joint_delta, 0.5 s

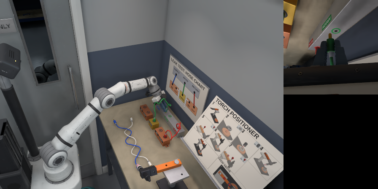R joints -25 54 50 -38 70 85, 793 204 951, 39 -46 -80, 75 66 -1, 15. Torso joints 407. Camera 261 -825 1975, 25 74 -62, 95 -30 4

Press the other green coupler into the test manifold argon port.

R508546441457500511486
